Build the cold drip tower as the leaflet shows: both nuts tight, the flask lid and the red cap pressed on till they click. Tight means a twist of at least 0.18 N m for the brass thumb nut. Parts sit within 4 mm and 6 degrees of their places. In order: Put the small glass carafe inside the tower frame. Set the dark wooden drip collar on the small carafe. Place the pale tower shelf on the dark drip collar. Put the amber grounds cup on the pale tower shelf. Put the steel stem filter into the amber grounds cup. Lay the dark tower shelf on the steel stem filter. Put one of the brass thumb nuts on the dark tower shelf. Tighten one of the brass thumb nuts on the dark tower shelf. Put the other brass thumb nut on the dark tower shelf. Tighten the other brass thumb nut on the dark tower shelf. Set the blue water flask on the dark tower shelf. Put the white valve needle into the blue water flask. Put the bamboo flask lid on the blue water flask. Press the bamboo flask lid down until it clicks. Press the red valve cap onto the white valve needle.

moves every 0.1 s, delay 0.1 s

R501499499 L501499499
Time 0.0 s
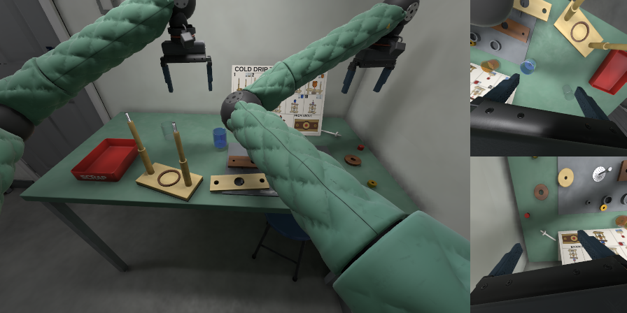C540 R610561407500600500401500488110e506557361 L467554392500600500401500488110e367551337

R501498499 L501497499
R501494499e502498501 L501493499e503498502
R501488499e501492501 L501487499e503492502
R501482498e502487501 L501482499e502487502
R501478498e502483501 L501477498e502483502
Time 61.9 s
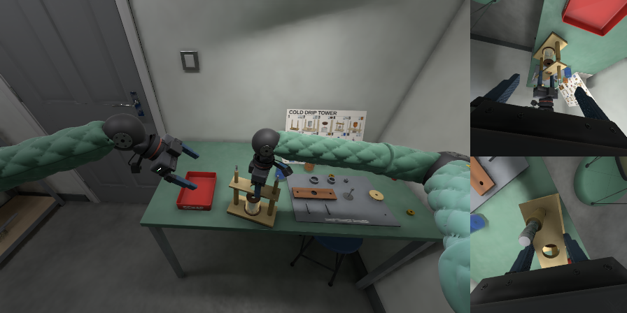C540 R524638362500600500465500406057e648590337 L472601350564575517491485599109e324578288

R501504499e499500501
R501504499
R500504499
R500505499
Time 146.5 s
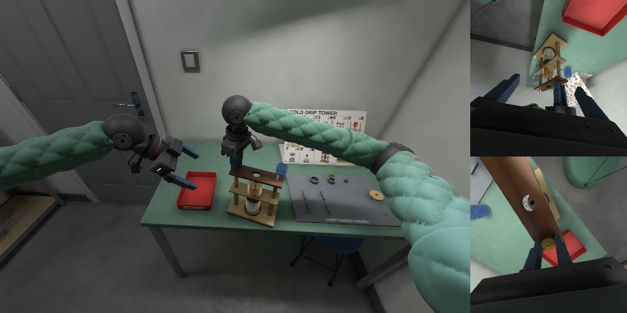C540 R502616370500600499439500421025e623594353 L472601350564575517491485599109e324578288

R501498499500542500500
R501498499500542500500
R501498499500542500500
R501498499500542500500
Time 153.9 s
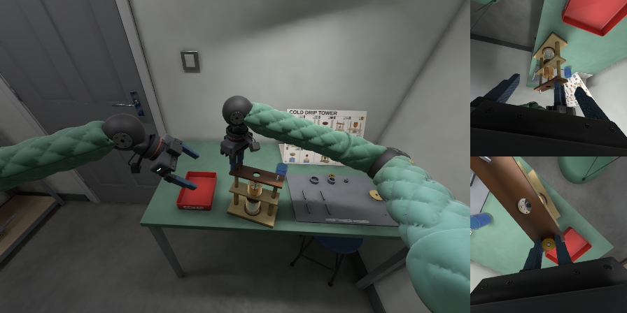C540 R503616370500600500430500429025e622598352 L472601350564575517491485599109e324578288

R501498499500542500500
R501498499500541500500
R501498499500542500500
R501498499500542500500
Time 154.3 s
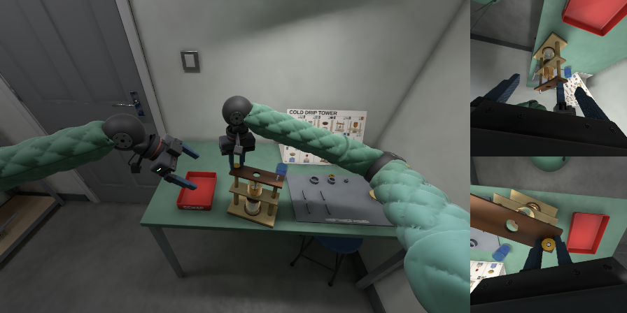C540 R503616370500600500402500481025e620602352 L472601350564575517491485599109e324578288

R501498499500541500500
R501498499500541500500
R501498499500542500500
R501498499500542500500
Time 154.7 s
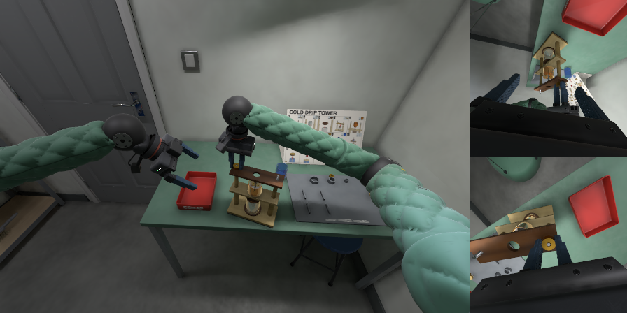C540 R503616370500600500408500540025e618606351 L472601350564575517491485599109e324578288

R501498499500542500500
R501498499500542500500
R501498499500533500500
R501498498500517501500
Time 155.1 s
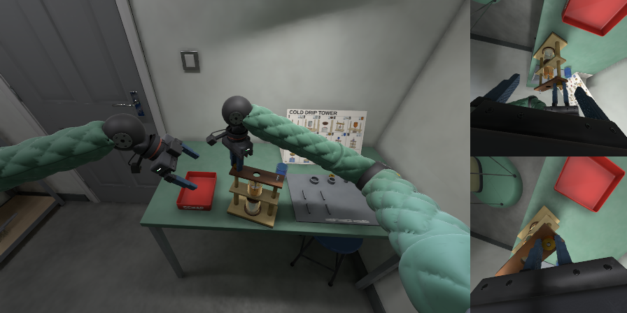C540 R503616370500600500446500584025e616610350 L472601350564575517491485599109e324578288

hold
R501498498500500500500
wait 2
R501499499500500500515
R501499499500500500514
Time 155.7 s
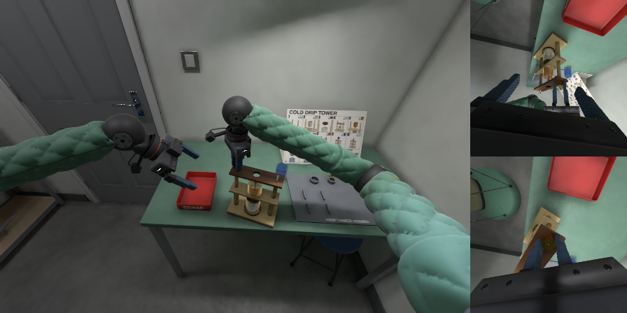C540 R503616369499600500460500592025e616612349 L472601350564575517491485599109e324578288

hold
hold
hold
hold
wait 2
